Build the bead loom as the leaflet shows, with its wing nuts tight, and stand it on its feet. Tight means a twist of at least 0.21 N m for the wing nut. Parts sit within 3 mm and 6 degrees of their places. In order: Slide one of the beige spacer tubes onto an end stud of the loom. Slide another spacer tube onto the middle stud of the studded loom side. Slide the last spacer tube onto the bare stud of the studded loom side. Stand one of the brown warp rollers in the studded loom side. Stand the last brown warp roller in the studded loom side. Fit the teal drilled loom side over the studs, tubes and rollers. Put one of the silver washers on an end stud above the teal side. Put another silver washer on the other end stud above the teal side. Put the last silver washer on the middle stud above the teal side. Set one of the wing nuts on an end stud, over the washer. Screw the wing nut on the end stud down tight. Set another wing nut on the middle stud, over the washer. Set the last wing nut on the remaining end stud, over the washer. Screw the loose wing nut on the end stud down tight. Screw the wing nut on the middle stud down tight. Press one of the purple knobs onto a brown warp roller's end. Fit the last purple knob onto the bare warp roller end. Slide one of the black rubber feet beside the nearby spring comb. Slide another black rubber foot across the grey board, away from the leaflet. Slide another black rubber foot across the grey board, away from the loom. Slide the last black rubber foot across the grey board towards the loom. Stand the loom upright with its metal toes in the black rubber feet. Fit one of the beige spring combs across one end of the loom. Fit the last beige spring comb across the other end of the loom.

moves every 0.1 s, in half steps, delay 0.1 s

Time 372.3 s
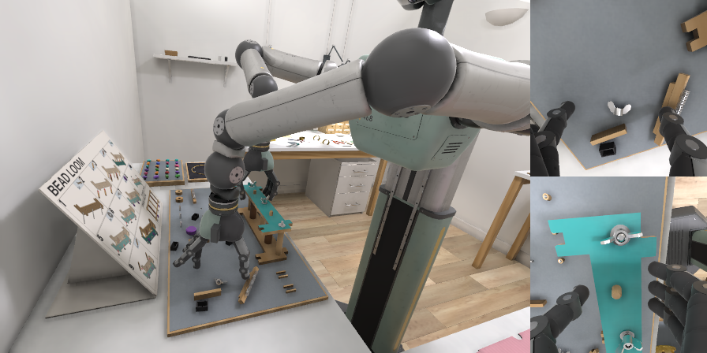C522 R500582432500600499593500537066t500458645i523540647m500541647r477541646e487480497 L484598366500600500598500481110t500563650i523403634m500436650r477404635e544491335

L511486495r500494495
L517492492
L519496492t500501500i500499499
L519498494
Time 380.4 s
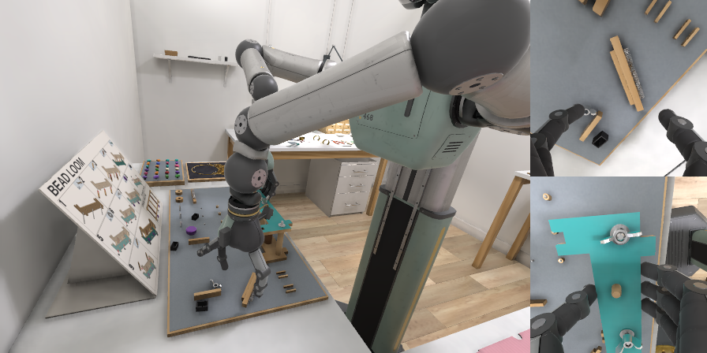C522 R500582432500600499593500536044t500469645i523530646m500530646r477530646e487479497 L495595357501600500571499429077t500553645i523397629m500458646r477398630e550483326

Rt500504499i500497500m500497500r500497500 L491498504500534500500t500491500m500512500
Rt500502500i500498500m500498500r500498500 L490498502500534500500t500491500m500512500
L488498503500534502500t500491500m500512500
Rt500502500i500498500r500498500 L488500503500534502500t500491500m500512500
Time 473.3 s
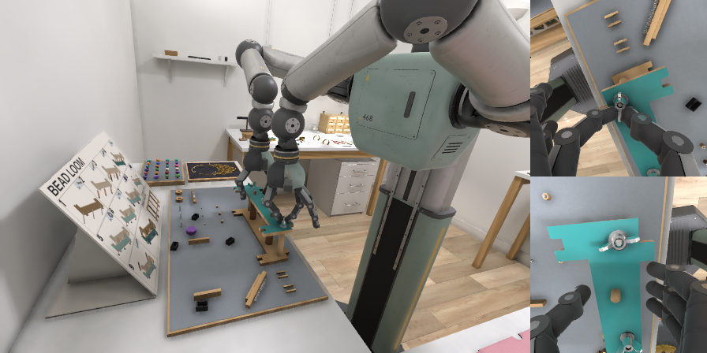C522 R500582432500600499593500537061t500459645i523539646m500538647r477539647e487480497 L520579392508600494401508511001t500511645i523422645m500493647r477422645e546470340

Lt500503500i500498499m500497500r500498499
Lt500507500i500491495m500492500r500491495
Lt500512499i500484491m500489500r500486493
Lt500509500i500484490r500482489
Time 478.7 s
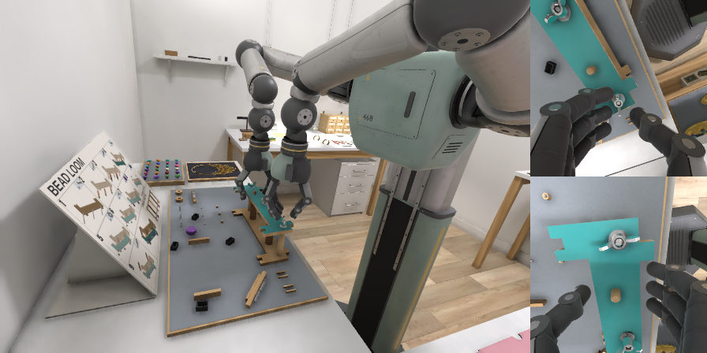C522 R500583432500600499593500537061t500459645i523539646m500538647r477539647e487480497 L519572389500600500599500484017t500521645i523486647m500486647r477487647e551472329

L502502502500492500500t500495500r500499500
L502508500t500497501i500498501
L503514497t500499500i500500499m500501500r500500499
L503518497t500492497i500504498m500505498r500505498
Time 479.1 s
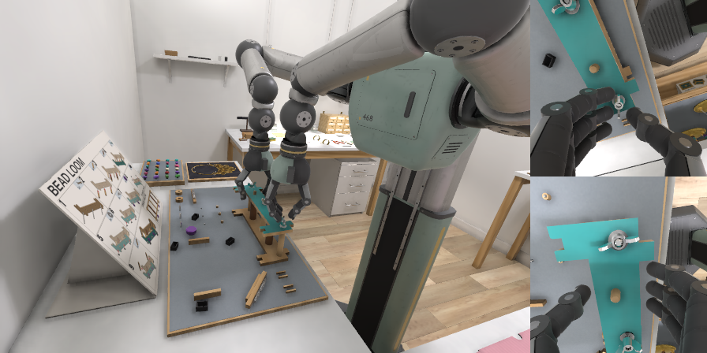C522 R500582432500600499593500537061t500459645i523539646m500538647r477539647e487479497 L519574389500600500599500488013t500517645i523487647m500487647r477486646e551474329

L504518499t500499500i500499500m500499500r500499500
L502514500r500498501
L502510500
Lt500501501r500499501
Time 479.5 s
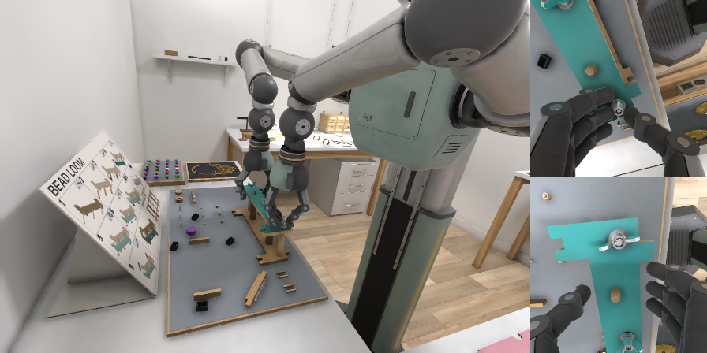C522 R500582432500600499593500537061t500459645i523539646m500538647r477539647e487479497 L519578389500600500599500488011t500515644i523486646m500487646r477486646e550476329

L504502499
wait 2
Rt500502500i500498500m500498500r500498500
Rt500505500i500495500m500495500r500495500
hold
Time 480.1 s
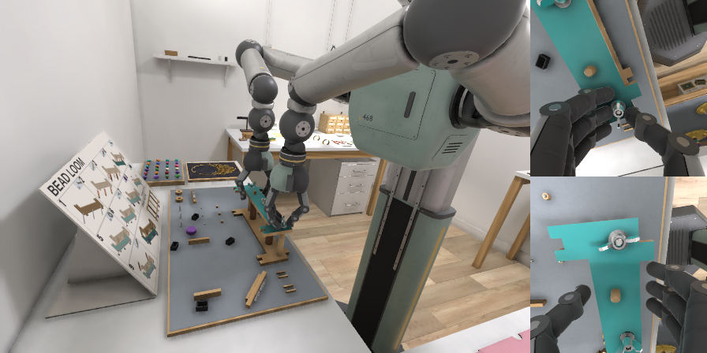C522 R500582432500600499593500537059t500461645i523537646m500537647r477537647e487479497 L519578389500600500599500488012t500516645i523486646m500486647r477486647e550477329

Rt500505500i500495500m500495500r500495500
Rt500505500i500495500m500495500r500495500
Rt500501500i500499500m500499500r500499500
Rt500505499i500498500m500497499r500497499
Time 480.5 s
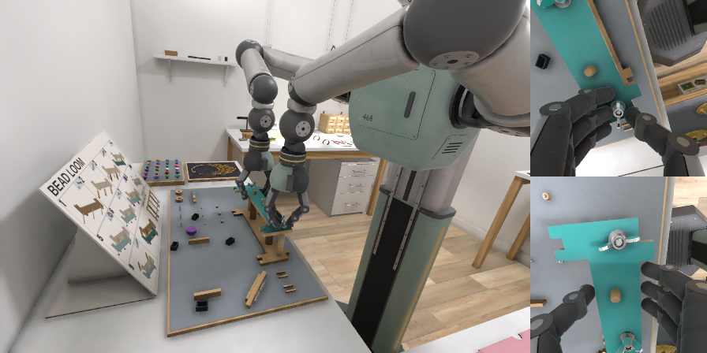C522 R500582432500600499593500537048t500466645i523532647m500532647r477532647e487479497 L519578389500600500599500488012t500516645i523486646m500486647r477486647e550477329

Rt500502500r500498500
Rr500499500
Rt500505499i500497500m500497500r500497500
Rt500501500i500499500m500500501r500499500
Rt500505499i500498500m500498500r500498500
Rt500508498i500496499m500496499r500496499
hold
Rt500506499
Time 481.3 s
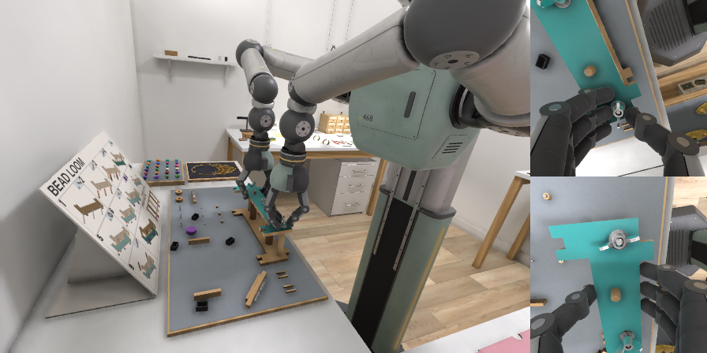C522 R500582432500600499593501537044t500469644i523530646m500530646r477530647e487479497 L519578389500600500599500488012t500516645i523486646m500486647r477486647e550477329

Rt500504500i500498500m500498500r500497500
Rt500503500i500499500r500498500 L502498500500504500500
Rt500502500 L502500500500520500500
Ri500499500m500499500 L500502502500542500500
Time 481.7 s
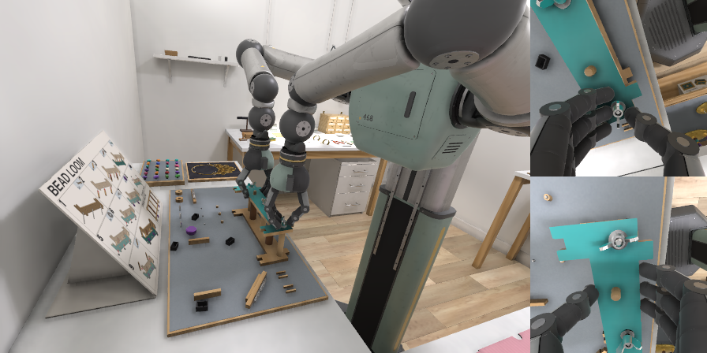C522 R500582432500600499593501536043t500469644i523529646m500530646r477530646e487479497 L520578389500600500599500486012t500516645i523486646m500486647r477486647e550477329

Rr500498500 L500500502500572500500e500484508
Rt500504500m500498500 L502498500500594500500e502476510
Rt500505500i500498500m500497500r500497500 L502498500500604500500e502476510
L502498502500604500500e500478510
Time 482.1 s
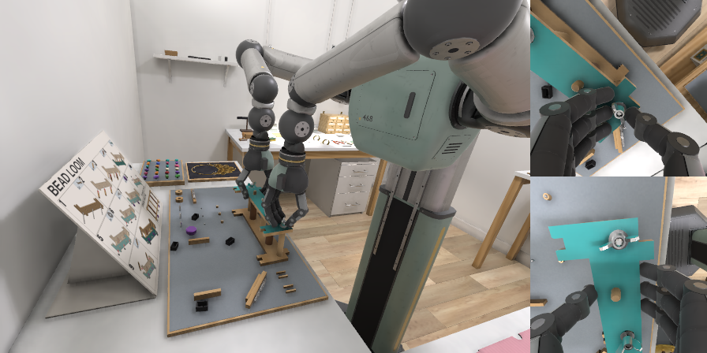C522 R500582432500600499593500537044t500469645i523530646m500530646r477530646e487479497 L519579389501600500574499433013t500516645i523486646m500486647r477486647e550472331

L502498500500606500500e500478510
Rt500503499m500498500r500498500 L502498500500606500500e502478510
Rt500502500i500499500m500499500 L502500498500606500500e503478512
Rr500499500 L502500500500606500500e503478512
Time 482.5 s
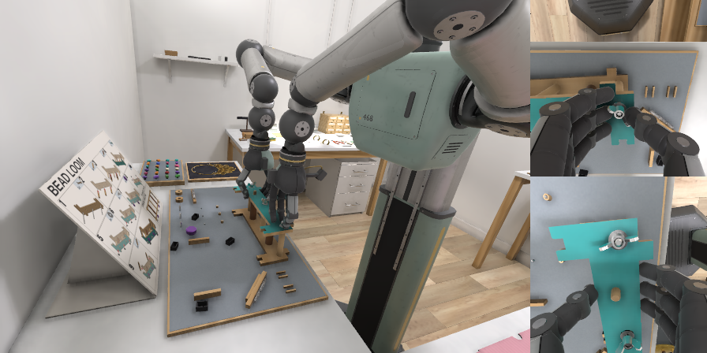C522 R500582432500600499593500536043t500469645i523530646m500530646r477530646e487479497 L519579389501600499514499401013t500516645i523486646m500486647r477486647e550469333

Rt500502500 L502500500500608500500e501478512
Rm500499500 L502498500500604500500e501478514
Ri500499500 L502498500500586500500e501482512
L502498502500562500500e502488510
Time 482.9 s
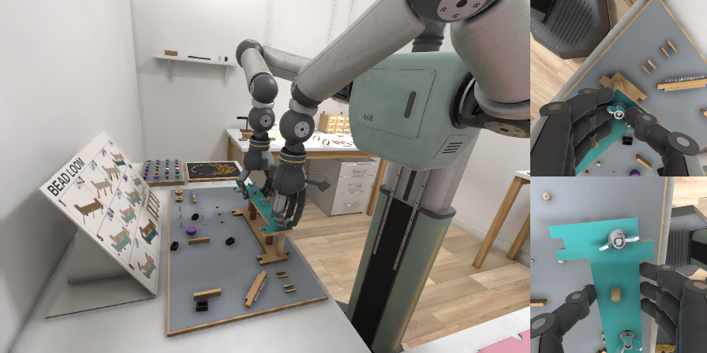C522 R500582432500600499593500537045t500468645i523530646m500530647r477531647e487479497 L519579389500600499433499426013t500516645i523486646m500486647r477486647e551463337

Rt500503500m500498500r500498500 L502498502500536500500e501494506
Rt500504500i500498500 Le500498500
hold
L502500500
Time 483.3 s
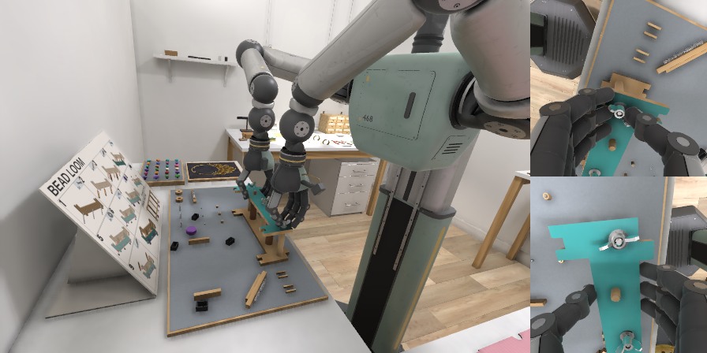C522 R500582432500600499593500537044t500468645i523530646m500530647r477530647e487479497 L520578389500600499418499443013t500516645i523486646m500486647r477486647e551461337

Rt500502500i500499500m500499500
Rr500499500
L502500500500510500500
Rt500502499 L502500500502532500500
Rm500499500 L502500500502558500500
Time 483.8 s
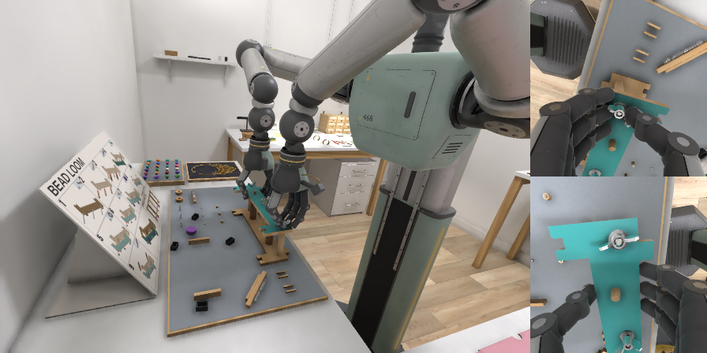C522 R500582432500600499593500537045t500468645i523530647m500530647r477531647e487479497 L519579389500600499415500447013t500516645i523486646m500486647r477486647e551461337

L502500502500584500500e500482518
L502500502500600502500e501476524
Rt500504500i500498500m500498500r500498500 L502500502500606502500e503476522
Rt500505499m500497499r500497499 L502498502500606500500e503478522
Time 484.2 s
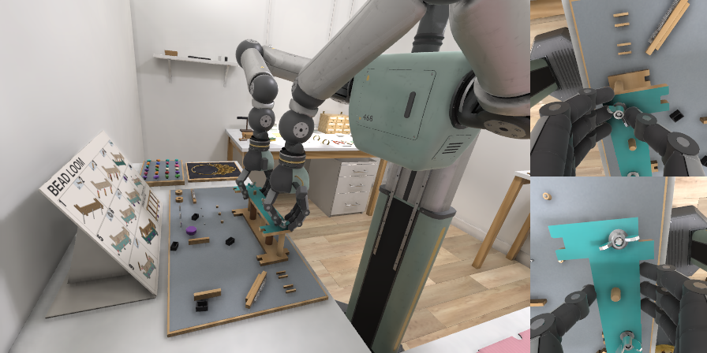C522 R500582432500600499593500537045t500468645i523530647m500530647r477531647e487479497 L519579389500600499400500499013t500516645i523486646m500486647r477486647e551458340

L502498500500606500500e501478524
L502498500500608500500
Rt500503500m500499500r500498500 L502498500500606500500
L502498500500608500500e501498506
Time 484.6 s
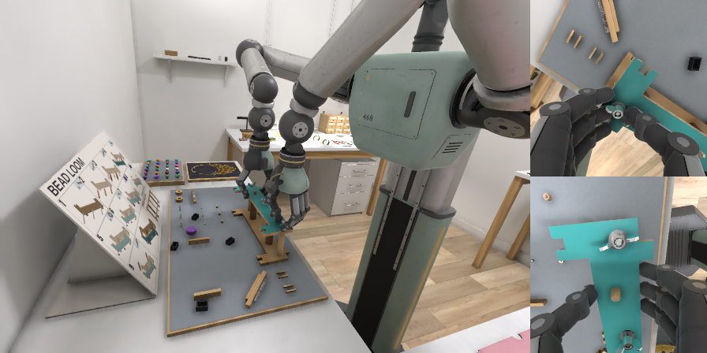C522 R500582432500600499593500537043t500469644i523530647m500530646r477530646e487479497 L519579389499600500429500571013t500516645i523486646m500485647r477486647e552453345

Rm500498500 L504500499500606500500e500500502
L504500499500606500500e500502498
L502498498500606500500
Rt500503500i500499500m500499500 L502498500500606500500e500498502
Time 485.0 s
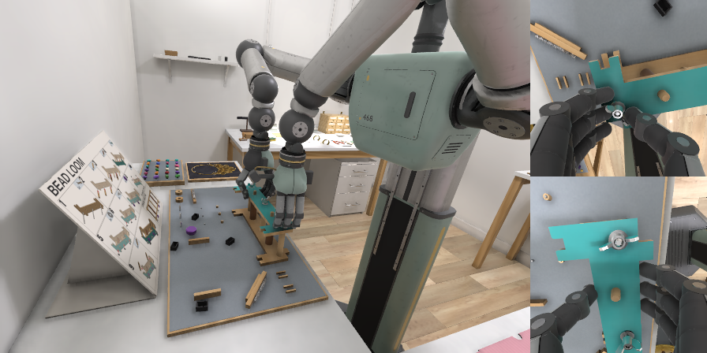C522 R500582432500600499593500537044t500468645i523530647m500530646r477530646e487479497 L519579389500600500512500599013t500516645i523486646m500485647r477486647e552451347

Rt500502500r500499500 L502498500500606502500e499504494
L502500500500596500500
L500500500500576500500
L500498500500550500500
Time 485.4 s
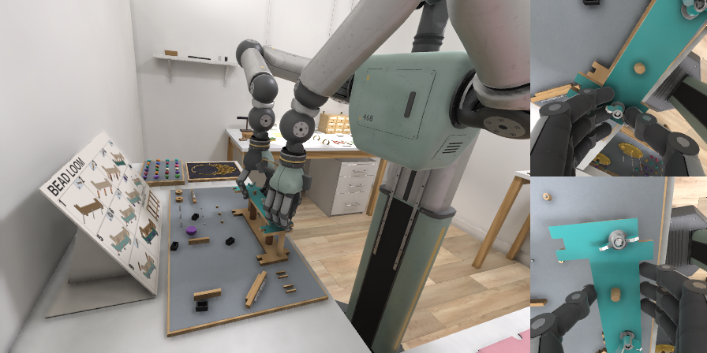C522 R500582432500600499593500537045t500468645i523530647m500530646r477530647e487479497 L519579389500600500575500566013t500516645i523486646m500485647r477486647e552450348

L502498500500524500500
Rr500498500
hold
hold
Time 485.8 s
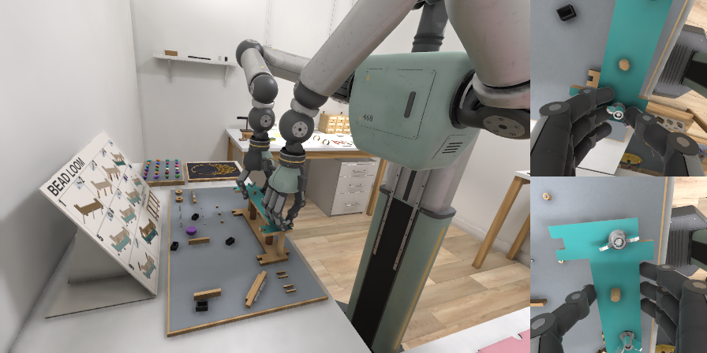C522 R500582432500600499593500537045t500468645i523530647m500530646r477530647e487479497 L519579389500600500585500552013t500516645i523486646m500485647r477486647e553450349

L502496500502486500500
L502494500502472500500
L502486500500468500500
L504478499500464500500
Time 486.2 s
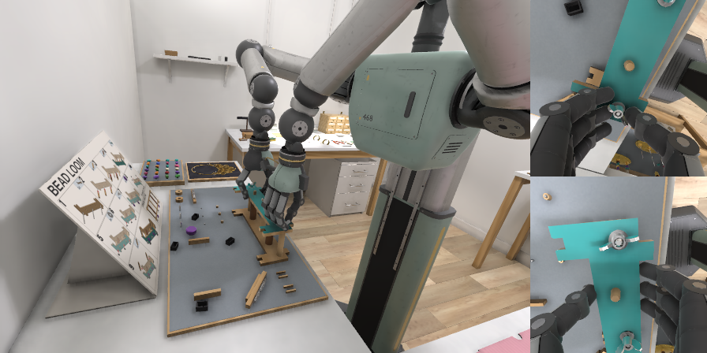C522 R500582432500600499593500537045t500468645i523530647m500530646r477530647e487479497 L519578389500600501578499563013t500516645i523486646m500485647r477486647e553450348

L502476500500452502500
L502480498500438500500
L502488498500416500500
L502496500500398500500e496518482
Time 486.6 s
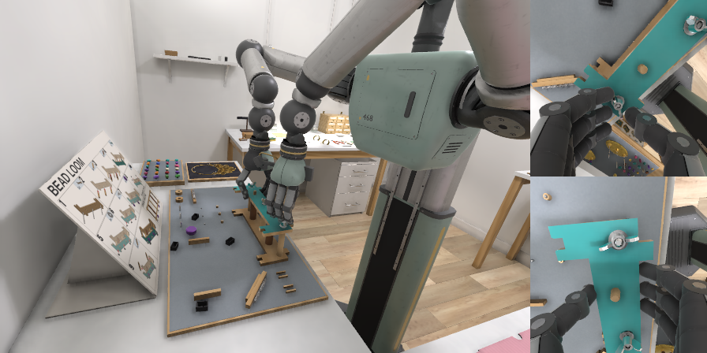C522 R500582432500600499593500537045t500468645i523530647m500530646r477530647e487479497 L519573389499600501537499593013t500516645i523486646m500485647r477486647e555451343

Rr500499500 L504500501500388500500e495522485
L504500501500388500500e494524483
L502498500500390500500
L502498498500388500500
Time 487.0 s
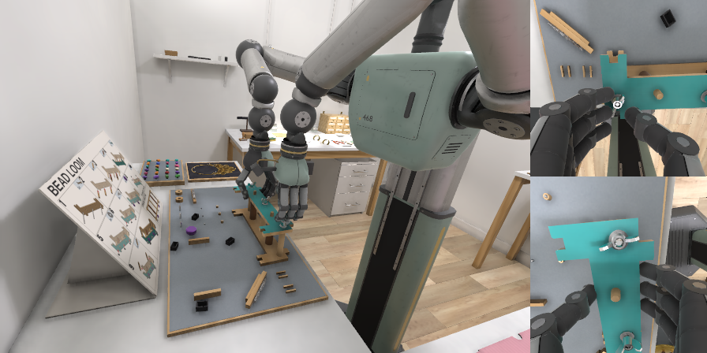C522 R500582432500600499593500537045t500468645i523530647m500530646r477530647e487479497 L519573389499600500456499590013t500516645i523486646m500485647r477486647e554455339

L503500497500388500500
L504500499500388500500e493524485
L502500500500388500500e494522489
L502498500500388500500e495524489
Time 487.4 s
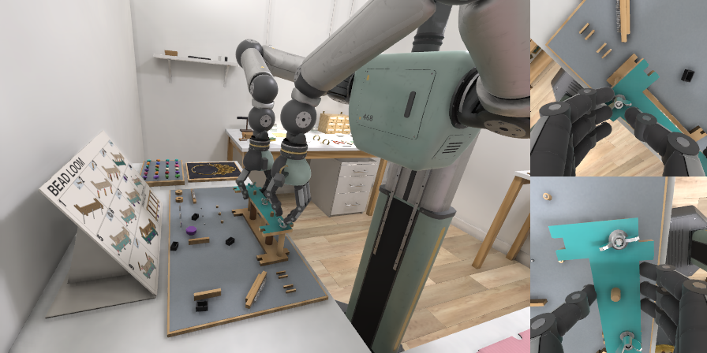C522 R500582432500600499593500537045t500468645i523530647m500530646r477530647e487479497 L519574389499600500404499527013t500516645i523486646m500485647r477486647e553460335

L502498502500388500500e495528487
L502498500500386500500e495526487
L504500499500388500500e495526489
L504500499500392500500e496524491
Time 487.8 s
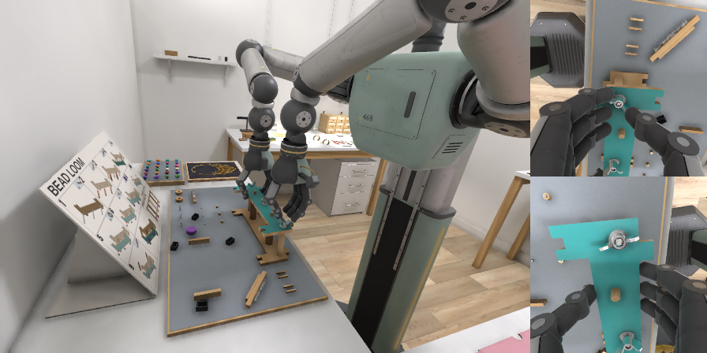C522 R500582432500600499593500537045t500468645i523530647m500530646r477530647e487479497 L519574389500600499416499446013t500516645i523486646m500485647r477486647e552466332

L502502500500412500500
L500506500500438500500
L502514500500468500500
L502520500500490500500
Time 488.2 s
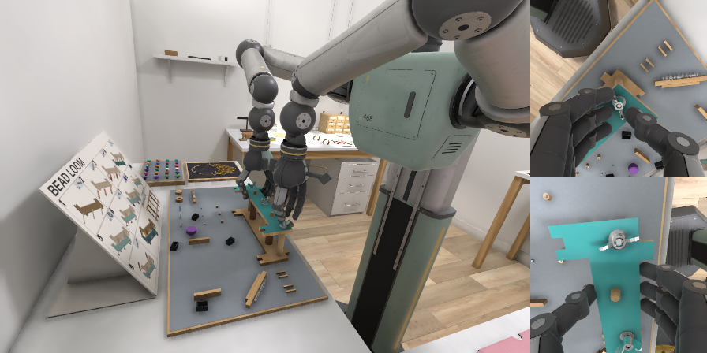C522 R500582432500600499593500537045t500468645i523530647m500530646r477530647e487479497 L519575389500600499451500413013t500516645i523486646m500485647r477486647e551470331

L502520500
L502516500500504500500
L502508500500522500500
L504502499500546500500
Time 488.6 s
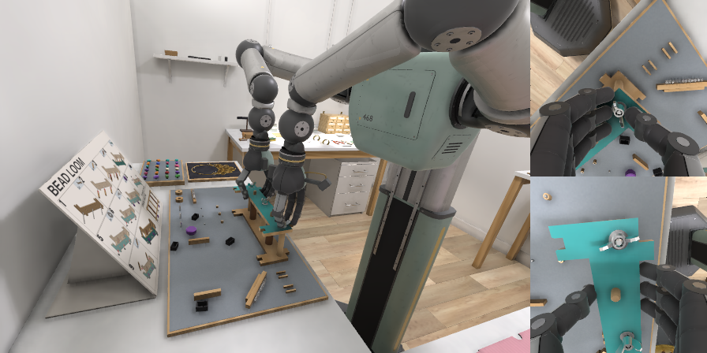C522 R500582432500600499593500537045t500468645i523530647m500530646r477530647e487479497 L519579389501600499449500414013t500516645i523486646m500485647r477486647e550472331

L504498499500576500500e502482508
L502500500500598500500e503476512
L502498498500606502500e503474512
L502498500500608500500e503476512
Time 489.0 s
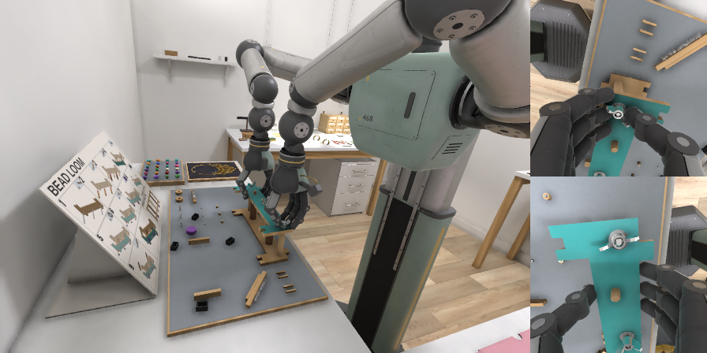C522 R500582432500600499593500537045t500468645i523530647m500530646r477530647e487479497 L519579389500600499409500458013t500516645i523486646m500485647r477486647e550469333

L502498500500608500500e501476514
L504500499500608500500e501478514
L502498500500608500500e501478516
L502498502500610500500e502478518
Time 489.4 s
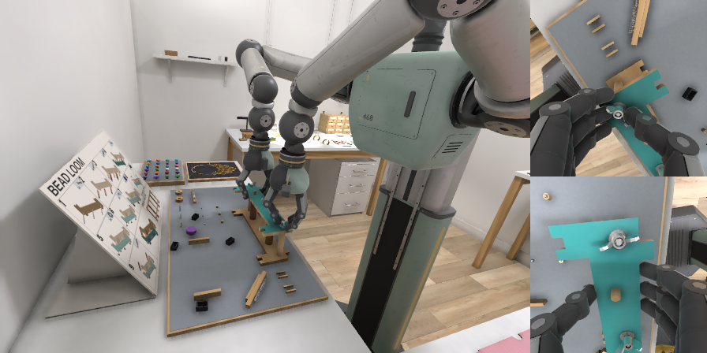C522 R500582432500600499593500537045t500468645i523530647m500530646r477530647e487479497 L519579389500600499411500545013t500516645i523486646m500485647r477486647e551462337

L502498502500610500500e502478518
L502498502500608500500e502476520
L504500499500608500500e502476520
L502498500500610500500e504478520
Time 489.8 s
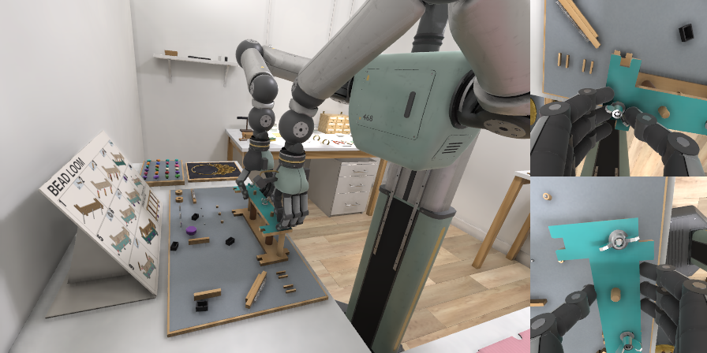C522 R500582432500600499593500537045t500468645i523530647m500530646r477530647e487479497 L519579389499600500472500596013t500516645i523486646m500485647r477486647e551457341

L502498500500608500500e503478522
L502498500500608500500e503478522
L502498500500608500500e503478524
L502500500502604500500e503480524
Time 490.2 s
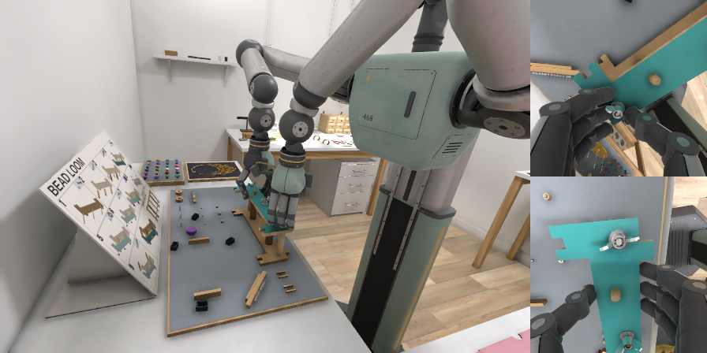C522 R500582432500600499593500537045t500468645i523530647m500530646r477530647e487479497 L519579389500600500541500591013t500516645i523486646m500485647r477486647e552453345

L502500500502586500500e502484520
L502500500500562500500e501490514
L502498500500534502500
hold
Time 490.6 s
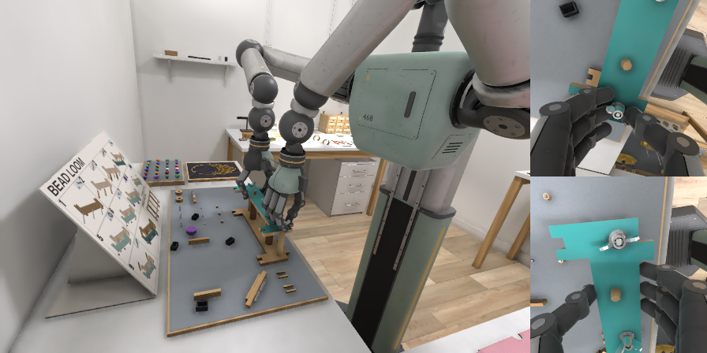C522 R500582432500600499593500537045t500468645i523530647m500530646r477530647e487479497 L519579389500600501585500553013t500516645i523486646m500485647r477486647e553449350

hold
hold
L502498502500486500500
L502494500500474500500
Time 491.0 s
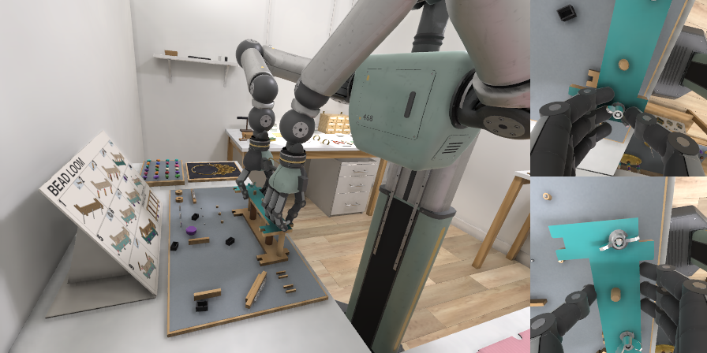C522 R500582432500600499593500537045t500468645i523530647m500530646r477530647e487479497 L519579389500600501583500556013t500516645i523486646m500485647r477486647e553449350

L502486500500468500500
L502478500500464500500
L502478498500452500500
L502480498500438500500
